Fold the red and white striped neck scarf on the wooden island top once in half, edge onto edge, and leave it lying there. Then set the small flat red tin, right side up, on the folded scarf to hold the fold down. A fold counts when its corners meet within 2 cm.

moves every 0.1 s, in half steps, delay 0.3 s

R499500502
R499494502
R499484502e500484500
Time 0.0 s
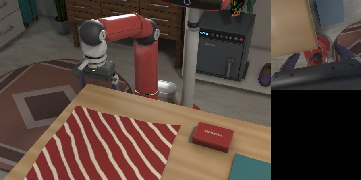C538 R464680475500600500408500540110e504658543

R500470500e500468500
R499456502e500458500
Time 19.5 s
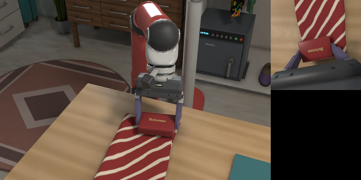C538 R508657413494595468402500519090e502631514

hold
hold
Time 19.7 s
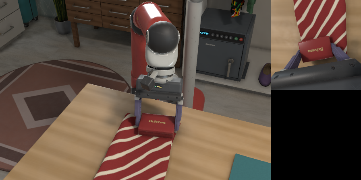C538 R508657413494595468402500519090e502631514

hold
hold
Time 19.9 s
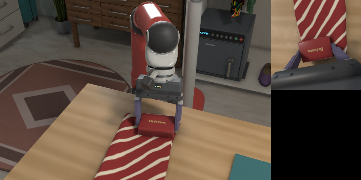C538 R508657413494595468402500519098e502631513

R499496502
R500492503
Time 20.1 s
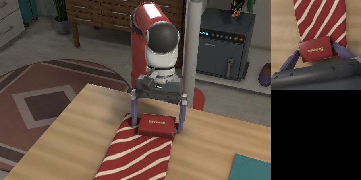C538 R508657413494595468402500519110e502631513

R500474510
R500454517498500499500
R499434536496500499500
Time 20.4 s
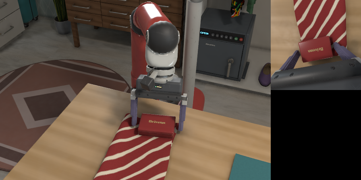C538 R508657413494595468402500519110e502631513

R497426554494500501500
R494432571492500501500
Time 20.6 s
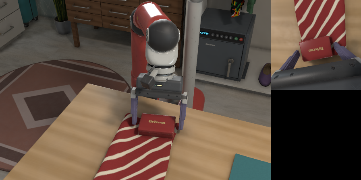C538 R508654414494595468402500519110e502631513

R492448578489500502500
R491464569492500501500
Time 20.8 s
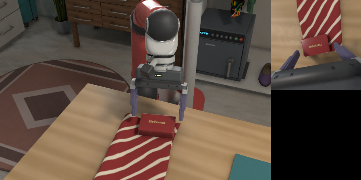C538 R508647418494594467402500519110e502631516

R493476549494500501500
R496488524
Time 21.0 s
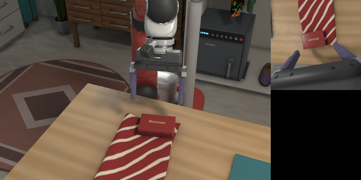C538 R507640426493593463402500519110e502629525

hold
hold
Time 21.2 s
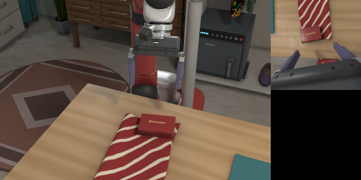C538 R506636433493592460402500519110e502629530

hold
hold
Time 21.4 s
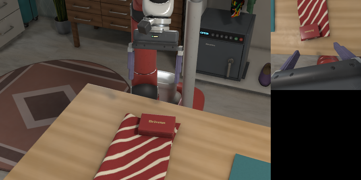C538 R506635434493591460402500519110e502629531

hold
hold
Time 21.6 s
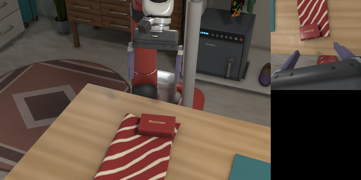C538 R506636434493591460402500519110e502629531

hold
hold
